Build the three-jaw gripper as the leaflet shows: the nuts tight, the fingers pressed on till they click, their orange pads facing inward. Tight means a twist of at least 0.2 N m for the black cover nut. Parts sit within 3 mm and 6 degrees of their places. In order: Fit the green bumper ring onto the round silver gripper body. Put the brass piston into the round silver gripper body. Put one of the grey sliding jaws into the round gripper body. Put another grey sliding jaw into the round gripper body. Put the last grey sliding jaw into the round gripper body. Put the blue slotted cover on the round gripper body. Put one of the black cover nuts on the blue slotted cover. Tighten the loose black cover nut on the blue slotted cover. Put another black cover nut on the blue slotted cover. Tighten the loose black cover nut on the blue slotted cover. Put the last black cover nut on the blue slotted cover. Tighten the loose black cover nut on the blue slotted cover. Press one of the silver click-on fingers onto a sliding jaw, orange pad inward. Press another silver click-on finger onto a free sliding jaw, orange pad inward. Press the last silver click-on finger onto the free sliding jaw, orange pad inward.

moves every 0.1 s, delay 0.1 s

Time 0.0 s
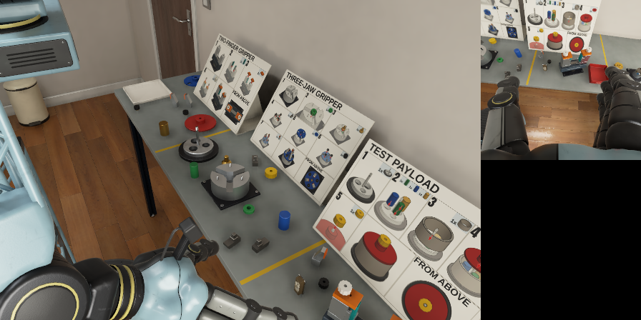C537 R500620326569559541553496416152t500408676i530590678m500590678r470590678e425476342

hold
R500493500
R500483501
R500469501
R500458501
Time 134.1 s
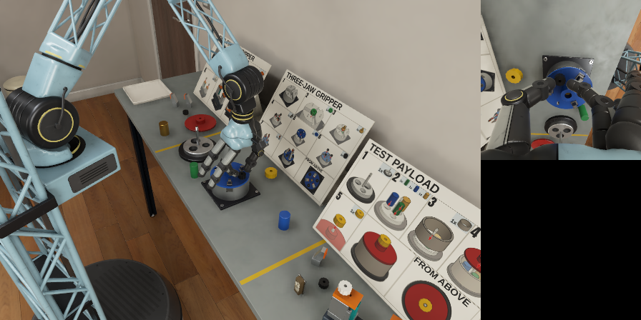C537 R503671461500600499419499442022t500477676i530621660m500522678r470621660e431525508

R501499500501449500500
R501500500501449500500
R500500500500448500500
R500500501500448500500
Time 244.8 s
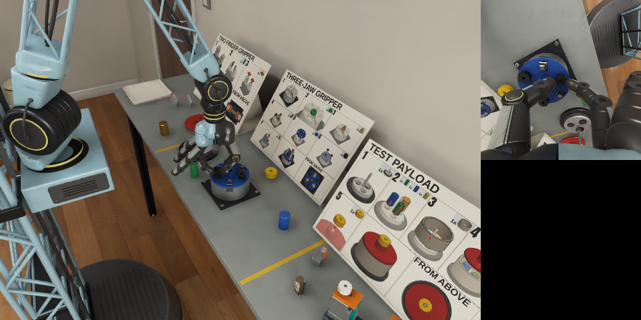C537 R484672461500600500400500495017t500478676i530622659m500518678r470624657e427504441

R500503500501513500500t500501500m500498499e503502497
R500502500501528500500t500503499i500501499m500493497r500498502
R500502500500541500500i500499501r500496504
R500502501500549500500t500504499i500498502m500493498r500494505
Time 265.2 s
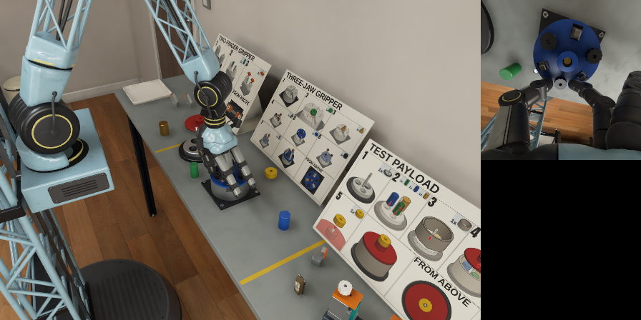C537 R484675461500600500569500428026t500474676i530622660m500523678r470625657e425507475

Rt500505500i500503497m500495500
Rt500500499m500495500
Rt500506498i500503497m500491497r500499501
Rt500518493i500500499m500474488r500494505
Rt500529487i500497503m500460477r500493506
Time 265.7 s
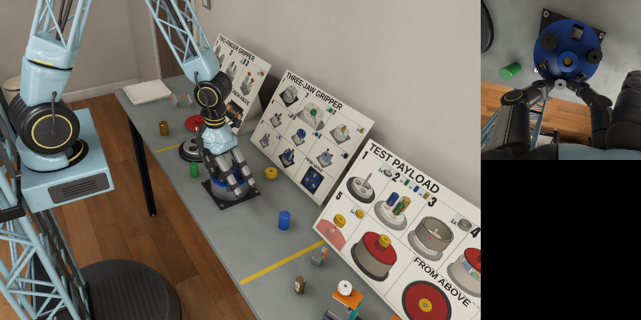C537 R484675461500600500569500428019t500477676i530620661m500519678r470624657e425507475

Rt500531485i500494505m500457474r500493506
Ri500494504m500457474r500492506
Ri500493505r500492506
Ri500495504r500492506
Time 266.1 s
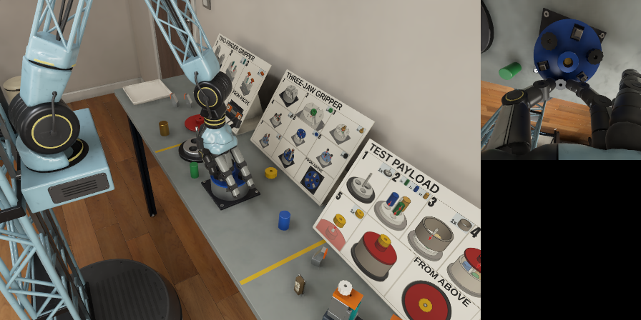C537 R484675461500600500570500428016t500479675i530612667m500518677r470615665e425508475

Ri500493504r500492505
R500499499500507500500i500496502r500493505
R500499499501518500500
R500499499501520500500i500505497r500496502
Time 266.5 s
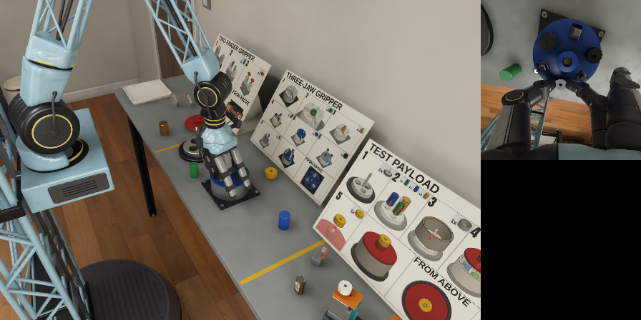C537 R484675461500600500565500424016t500479675i530602674m500518677r470606671e425508475

R500499499500512500500r500502499
Rr500502498
Rr500499500
hold
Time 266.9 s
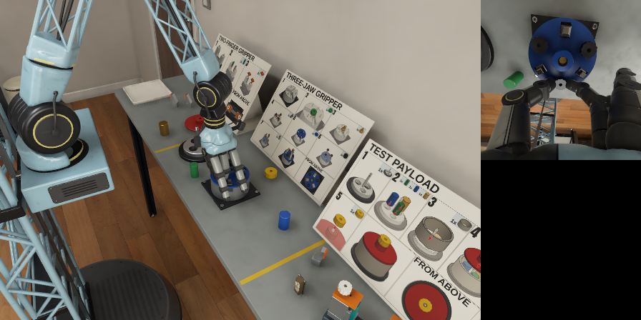C537 R484675461500600500553500415016t500479675i530607671m500518677r470606671e425508477

R500499499500504500500r500495502
R500499499500511500500r500495502
R500499499500512500500r500495502
R500499499500508500500r500494502
